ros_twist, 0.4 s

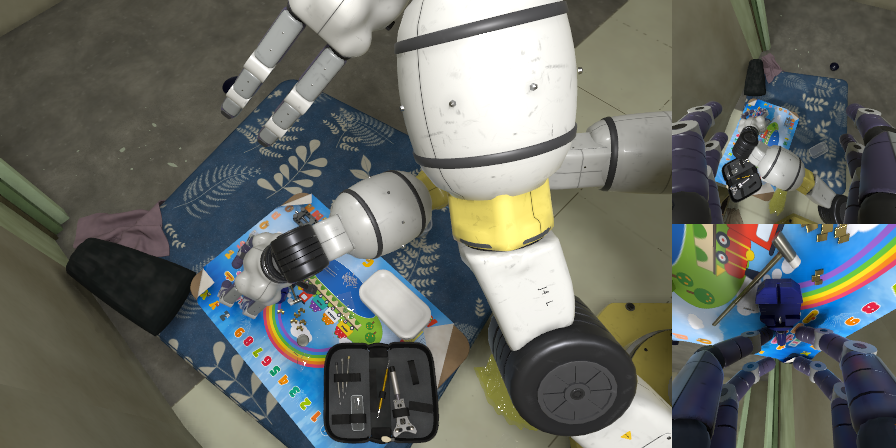R 1120 121 401, 57 0 -82, 0 100 0, 35, tips 29 -30 235, 29 31 234, -29 29 234, -29 -29 235. L 946 -46 974, 57 -8 -82, -15 -99 -1, 202, tips 29 117 235, 29 -117 235, -29 -117 235, -29 117 235. Camera 683 406 1454, 23 -41 -88, -94 -33 -9

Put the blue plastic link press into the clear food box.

right_twist: {linear: {x: 0.000, y: 0.000, z: 0.000}, angular: {x: 0.00, y: 0.00, z: 0.00}}
right_gripper: {position: 0.023}
right_thumb: {thumb_x: -0.001, thumb_y: 0.015, thumb_z: 0.000}
right_index: {index_x: 0.000, index_y: -0.013, index_z: 0.000}
right_middle: {middle_x: 0.000, middle_y: -0.018, middle_z: 0.000}
right_ring: {ring_x: 0.000, ring_y: 0.015, ring_z: 0.000}
left_twist: {linear: {x: 0.000, y: 0.000, z: 0.000}, angular: {x: 0.00, y: 0.00, z: 0.00}}
left_gripper: {position: 0.202}
left_thumb: {thumb_x: 0.000, thumb_y: 0.000, thumb_z: 0.000}
left_index: {index_x: 0.000, index_y: 0.000, index_z: 0.000}
left_middle: {middle_x: 0.000, middle_y: 0.000, middle_z: 0.000}
left_ring: {ring_x: 0.000, ring_y: 0.000, ring_z: 0.000}
